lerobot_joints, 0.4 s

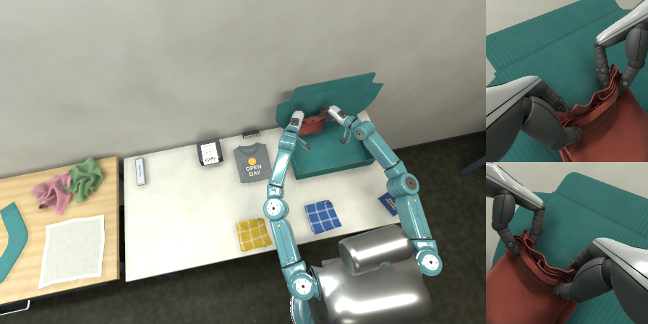R joints 117 10 -71 38 87 -31 -1, 868 -44 193, 48 41 -78, 72 31 62, 3, tips 15 33 126, 21 52 126, 4 51 127. L joints 117 11 -70 40 78 -32 6, 872 56 196, 51 -37 -78, -74 28 -61, 5, tips 17 -25 123, 21 -45 124, 4 -45 124. Torso joints 76. Base. Camera 155 403 1344, 43 -3 -90, -17 -98 -5
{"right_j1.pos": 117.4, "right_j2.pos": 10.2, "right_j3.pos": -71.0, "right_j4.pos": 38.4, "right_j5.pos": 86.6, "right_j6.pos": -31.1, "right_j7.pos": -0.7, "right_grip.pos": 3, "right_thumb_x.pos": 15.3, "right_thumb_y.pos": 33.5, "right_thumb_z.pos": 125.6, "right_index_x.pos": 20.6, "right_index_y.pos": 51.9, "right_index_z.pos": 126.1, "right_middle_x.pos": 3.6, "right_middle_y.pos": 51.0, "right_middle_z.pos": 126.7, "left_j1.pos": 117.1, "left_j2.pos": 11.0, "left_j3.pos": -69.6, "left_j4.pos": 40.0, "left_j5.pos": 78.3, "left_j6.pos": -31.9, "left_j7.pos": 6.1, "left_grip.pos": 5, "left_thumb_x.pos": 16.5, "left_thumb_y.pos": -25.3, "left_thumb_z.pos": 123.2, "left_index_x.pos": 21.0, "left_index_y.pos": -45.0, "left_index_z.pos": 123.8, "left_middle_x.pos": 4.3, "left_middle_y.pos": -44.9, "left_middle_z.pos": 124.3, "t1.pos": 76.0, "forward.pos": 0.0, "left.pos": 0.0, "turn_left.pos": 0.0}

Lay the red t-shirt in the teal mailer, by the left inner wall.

{"right_j1.pos": 117.5, "right_j2.pos": 11.0, "right_j3.pos": -74.5, "right_j4.pos": 39.5, "right_j5.pos": 88.6, "right_j6.pos": -29.2, "right_j7.pos": 0.3, "right_grip.pos": 0, "right_thumb_x.pos": 17.1, "right_thumb_y.pos": 54.3, "right_thumb_z.pos": 118.9, "right_index_x.pos": 19.6, "right_index_y.pos": 38.3, "right_index_z.pos": 121.2, "right_middle_x.pos": 4.4, "right_middle_y.pos": 43.3, "right_middle_z.pos": 122.7, "left_j1.pos": 116.2, "left_j2.pos": 11.4, "left_j3.pos": -69.9, "left_j4.pos": 40.9, "left_j5.pos": 77.6, "left_j6.pos": -31.2, "left_j7.pos": 6.8, "left_grip.pos": 0, "left_thumb_x.pos": 16.3, "left_thumb_y.pos": -33.8, "left_thumb_z.pos": 121.4, "left_index_x.pos": 19.9, "left_index_y.pos": -37.9, "left_index_z.pos": 120.7, "left_middle_x.pos": 4.6, "left_middle_y.pos": -41.8, "left_middle_z.pos": 122.5, "t1.pos": 75.4, "forward.pos": -0.1, "left.pos": 0.2, "turn_left.pos": 0.0}
